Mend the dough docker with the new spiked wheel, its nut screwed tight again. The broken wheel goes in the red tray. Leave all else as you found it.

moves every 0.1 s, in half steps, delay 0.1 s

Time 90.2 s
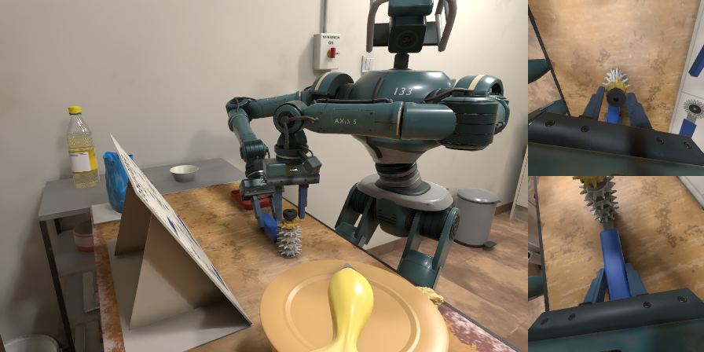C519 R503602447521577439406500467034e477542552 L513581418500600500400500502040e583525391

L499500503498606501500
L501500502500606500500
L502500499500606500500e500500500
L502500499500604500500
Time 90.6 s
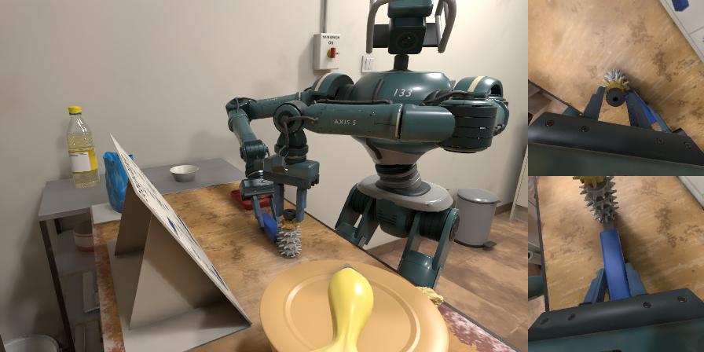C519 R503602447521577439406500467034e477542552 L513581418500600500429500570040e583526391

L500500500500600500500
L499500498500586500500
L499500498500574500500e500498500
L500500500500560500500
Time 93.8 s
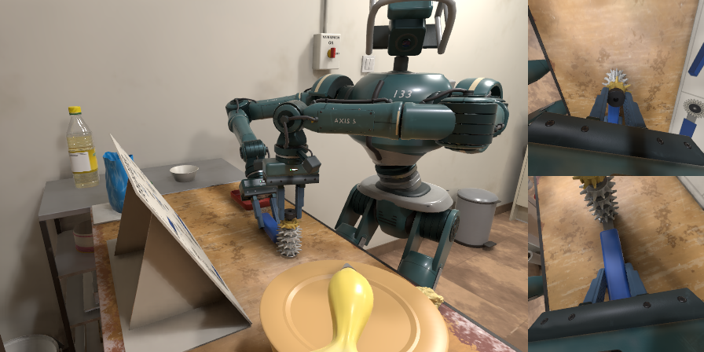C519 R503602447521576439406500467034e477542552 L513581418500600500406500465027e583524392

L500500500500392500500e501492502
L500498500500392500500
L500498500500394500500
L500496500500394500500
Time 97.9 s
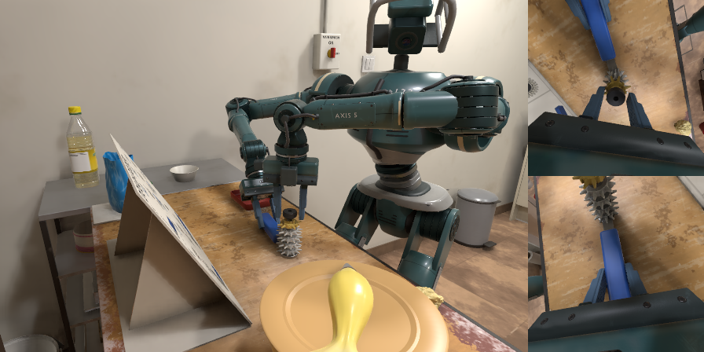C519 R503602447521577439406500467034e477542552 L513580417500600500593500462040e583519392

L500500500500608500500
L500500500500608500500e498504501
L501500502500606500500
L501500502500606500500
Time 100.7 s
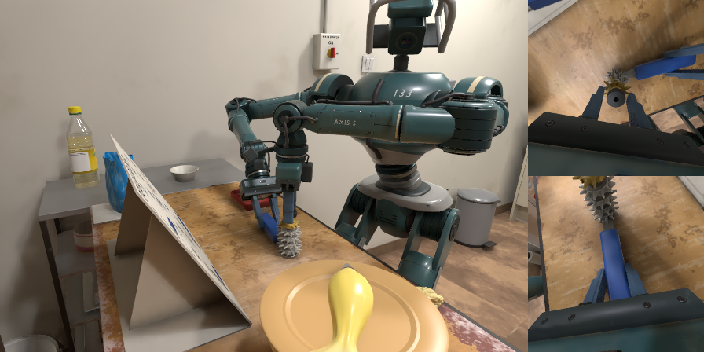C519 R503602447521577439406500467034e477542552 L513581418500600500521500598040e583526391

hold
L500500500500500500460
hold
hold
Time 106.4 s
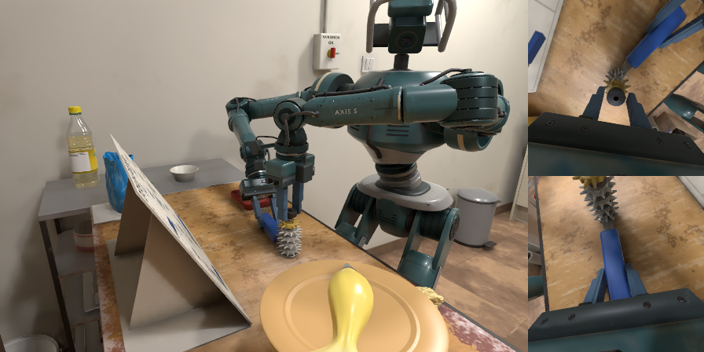C519 R503602447521576439406500467034e477542552 L513580417500600500572500569040e583516393

L500500500500564500500
L500498500500580500500
L500500500502592499500e499506498
L500500500500600500500
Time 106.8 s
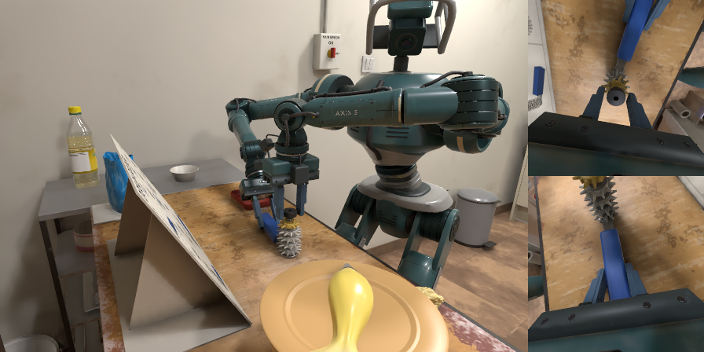C519 R503602447521576439406500467034e477542552 L513580417500600500597500526040e583518392

L500502500500604500500
L500502500500606500500
L500500500500606500500e498504501
L500500500500606500500
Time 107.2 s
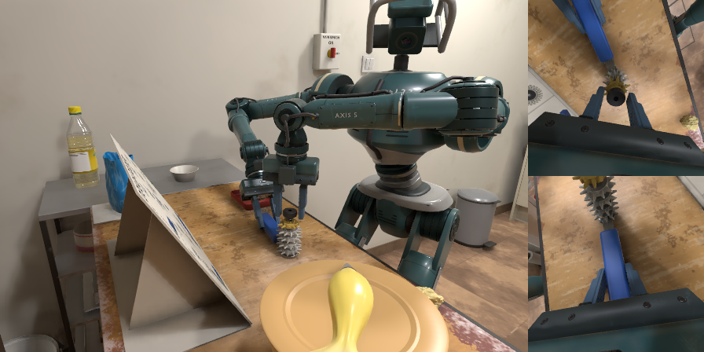C519 R503602447521576439406500467034e477542552 L513580417500600500588500453040e583520392

L500500500500606500500
L500500500500606500500
L500502500500606500500e499506498
L500500500500608500500
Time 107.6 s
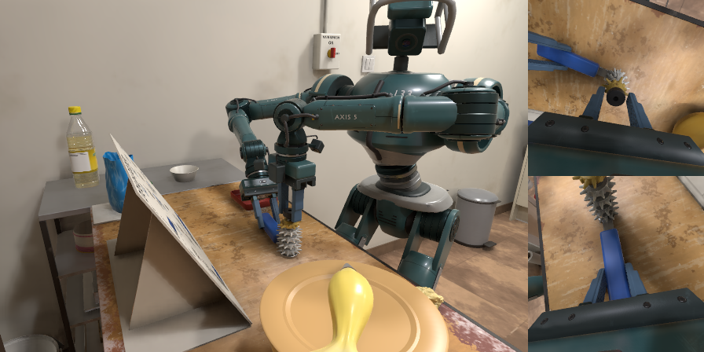C519 R503602447521576439406500467034e477542552 L513580418500600500532500405040e583522392

L500500500498606501500
L501502502500606500500e500504500
L501500502500606500500
L500500500500608500500
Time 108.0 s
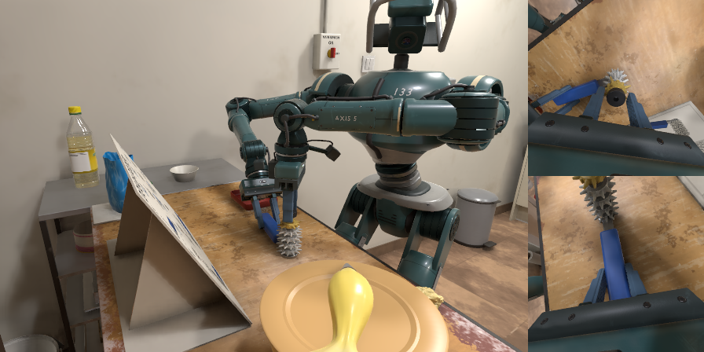C519 R503602447521576439406500467034e477542552 L513580418500600500466500406040e583522392

L500500500500606500500
L497500499500604500500e498502501
L498500501500606500500
L500500500498608501500
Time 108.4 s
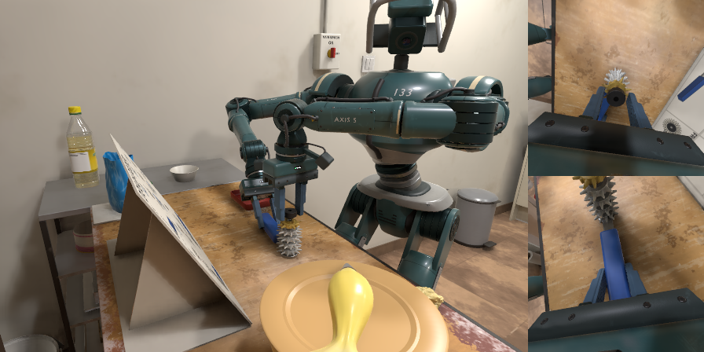C519 R503602447521577439406500467034e477542552 L512580418500600500407500464040e583524392

L500502500500608500500
L499500498500604500500e500500500
L500500500500606500500
L500500500500608500500
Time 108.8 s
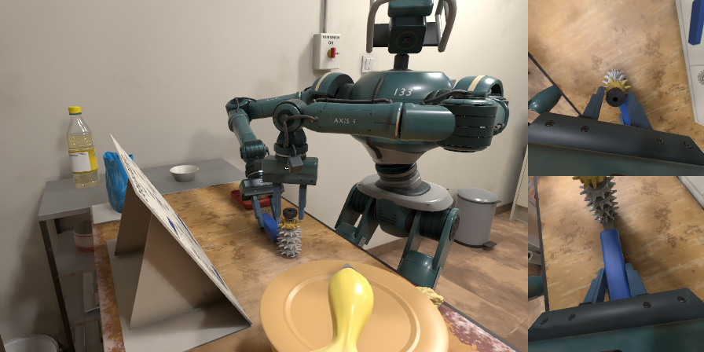C519 R503602447521576439406500467034e477542552 L513580418500600500408500539040e583525391

L502500499500606500500
L500500500500602500500e502502499
L500500500500600500500
L500500500500588500500
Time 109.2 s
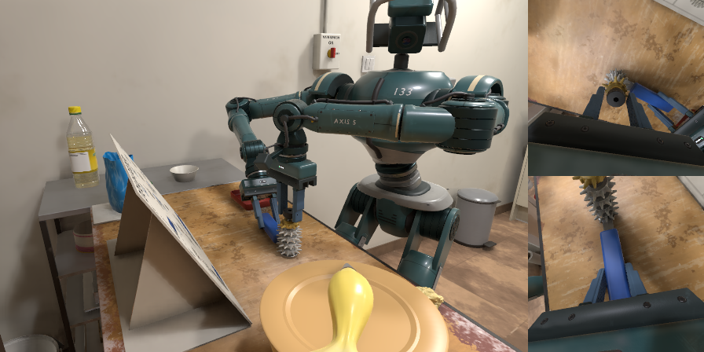C519 R503602447521576439406500467034e477542552 L513580418500600500459500591040e583526391

L500500500500574500500
L502498499501560502500e503498498
L503500501500546500500
L500500500500532500500
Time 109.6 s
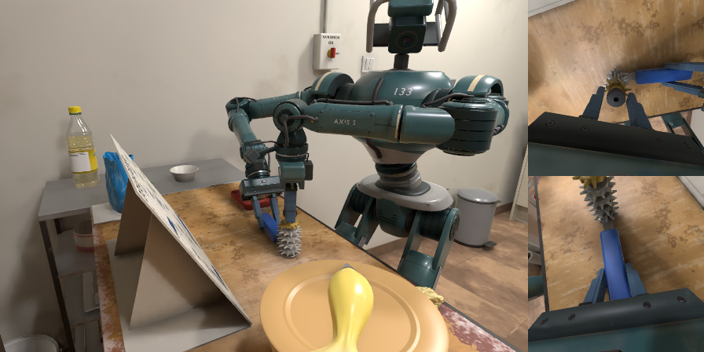C519 R503602447521576439406500467034e477542553 L513580418500600500509500600040e583526391

L498500501500520500500
L500502500500510500500
hold
hold
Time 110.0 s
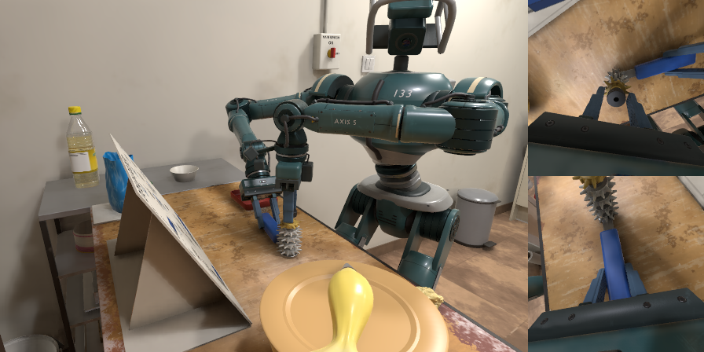C519 R503602447521576439406500467034e477542552 L513580418500600500522500598040e583526391

hold
L500500500500500500460
hold
hold
hold
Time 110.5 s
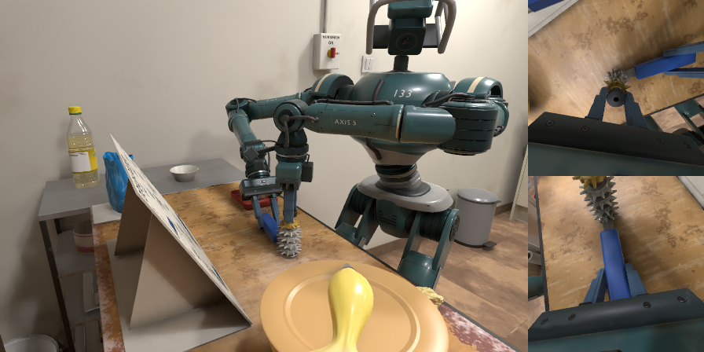C519 R503602447521576439406500467034e477542552 L513581418500600500522500598028e583526391

hold
hold
L500500500500496500500
L500500500500490500500
L500500500500480500500
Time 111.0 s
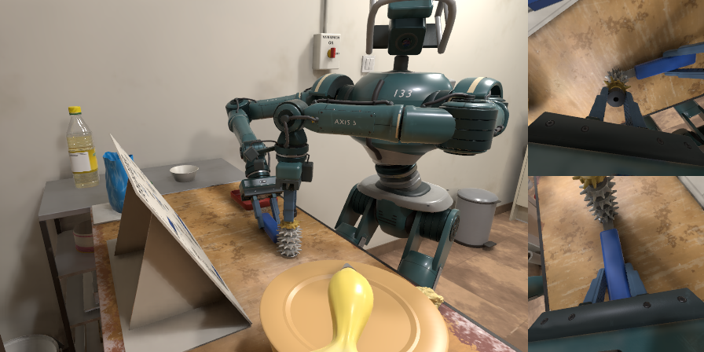C519 R503602447521576439406500467034e477542552 L513581418500600500519500598028e583526391

L500500500500468500500
L500500500500454500500
L500498500500442500500e500492500
L500498500500428500500
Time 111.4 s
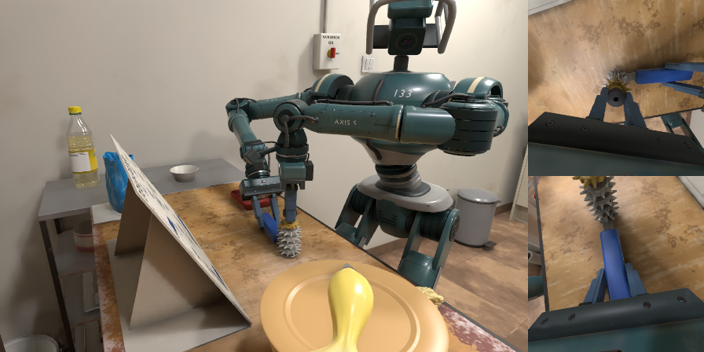C519 R503602447521576439406500467034e477542552 L513580418500600500488500599028e583526391

L500498500500414500500
L500500500500404500500
L500498500500398500500e498492501
L500498500500394500500
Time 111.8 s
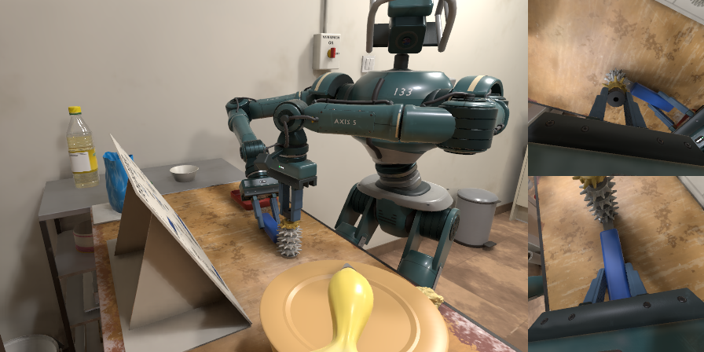C519 R503602447521576439406500467034e477542552 L513580418500600500429500571028e583526391

L500498500500392500500
L500498500500392500500e501494502
L500498500500394500500
L500498500500394500500
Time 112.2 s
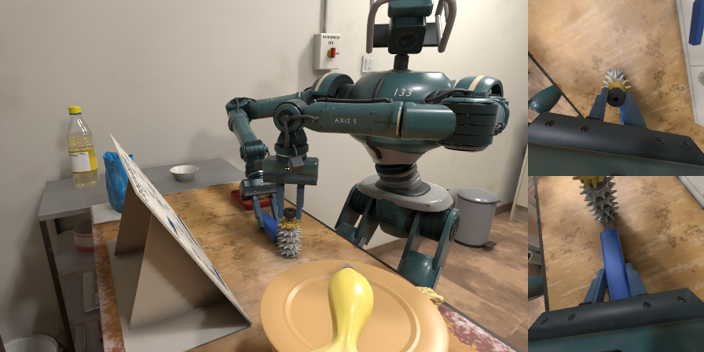C519 R503602447521576439406500467034e477543553 L513580418500600500400500501028e583524391

L500498500500394500500e500490500
L500500500500394500500
L500500500500394500500
L500500500500394500500
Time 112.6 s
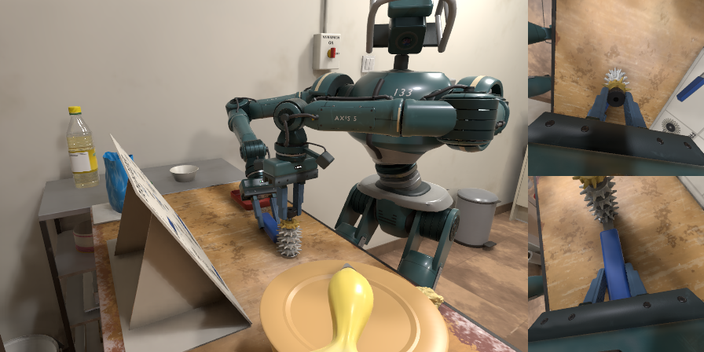C519 R503602447521576439406500467034e477542552 L513580418500600500426500432028e583523392

L500498500500392500500e499490503
L500498500500394500500
L500498500500394500500
L500498500500394500500e500492500
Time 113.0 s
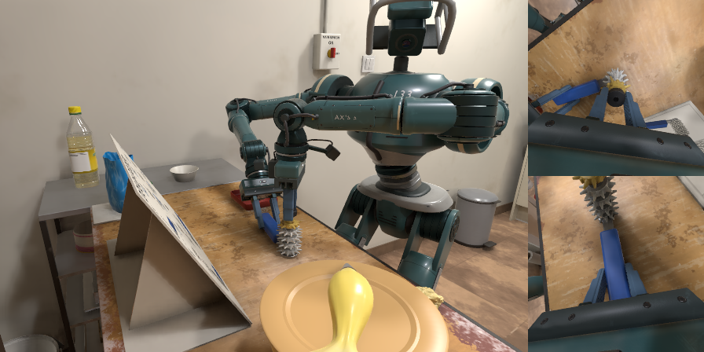C519 R503602447521576439406500467034e477543553 L512580418500600500494500400028e583522392

L500500500500392500500
L500500500500394500500
L500502500500394500500e501492502
L500500500500394500500
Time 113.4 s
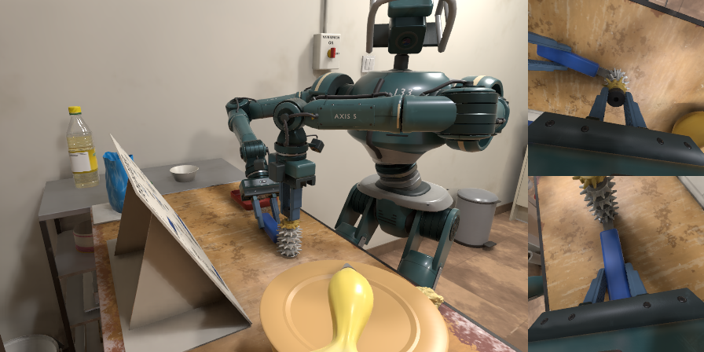C519 R503602447521576439406500467034e477542552 L513580417500600500565499424028e583520392

L500498500500392500500
L500498500500392500500e501488502
L500500500500394500500
L500500500500396500500
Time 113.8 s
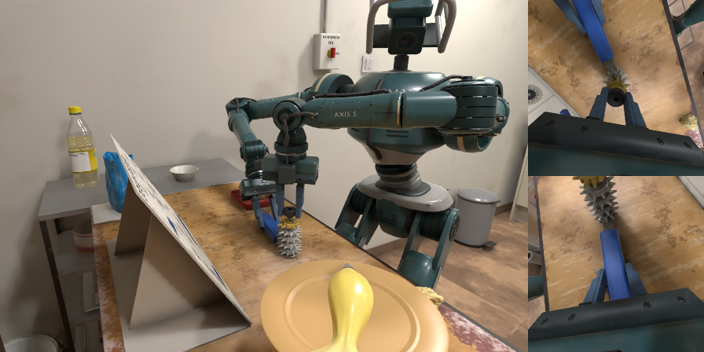C519 R503602447521577439406500467034e477542552 L513580417501600500600499490028e583518393

L500498500501400502500e501490502
L500498500501408502500
L500500500500418500500
L500500500500434500500
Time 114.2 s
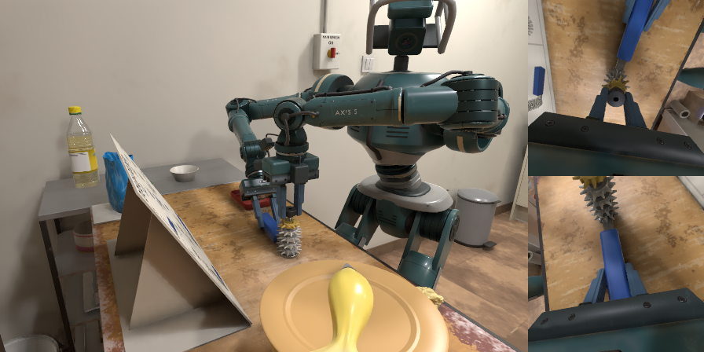C519 R503602447521576439406500467034e477542553 L513580417500600500584500554028e583517393

L500498500500446500500
L500498500500460500500e499490503
L500500500500474500500
L500500500500484500500
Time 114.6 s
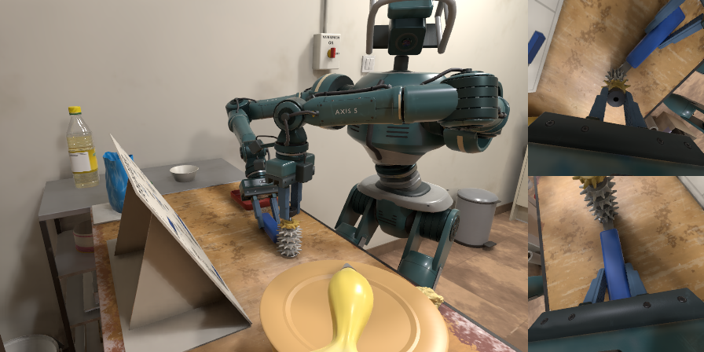C519 R503602447521577439406500467034e477542552 L513579418500600500565500576028e583516393

hold
hold
hold
L500496500
L500492500
